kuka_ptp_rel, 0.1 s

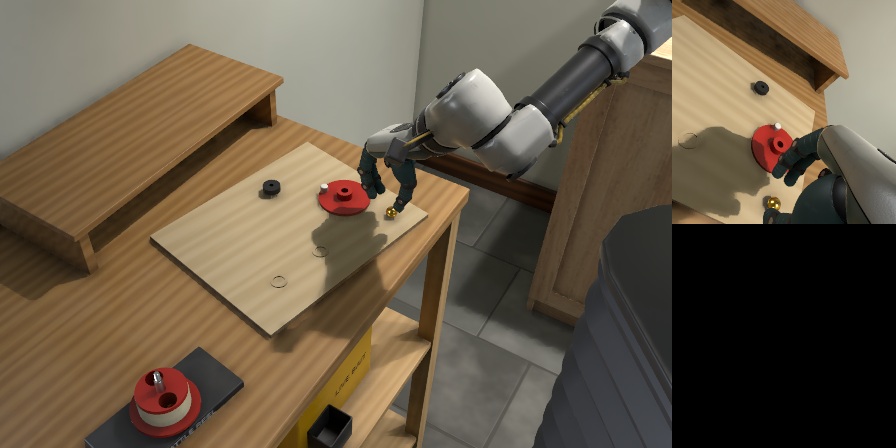R joints -45 58 122 0 -68 101, 260 -461 881, 1 0 -100, 57 -82 0, 29, tips 15 25 124, 24 68 125, 6 69 125, -10 41 66, -22 39 60. Torso joints 435. Camera 433 301 1548, -9 -73 -68, -99 12 1

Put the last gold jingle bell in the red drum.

PTP_REL {A1 0.32, A2 -1.33, A3 -1.11, A4 -0.40, A5 0.75, A6 -0.89}
GRIP(28.7)
